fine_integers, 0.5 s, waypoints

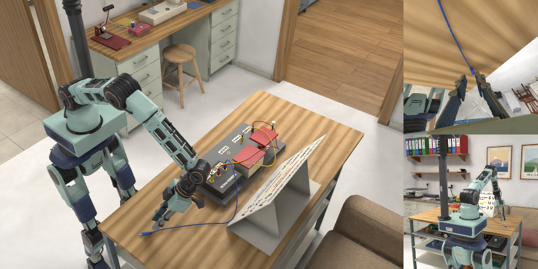R 522 -98 71, -37 -39 -84, 73 -68 -1, 25. Base. Camera 1143 -631 1201, -46 59 -66, 78 62 1
52215,-9765,7130,25873,11287,-7637,2532,0,0,0

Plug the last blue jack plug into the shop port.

52254,-10021,6592,25388,11456,-7852,2532,0,0,1
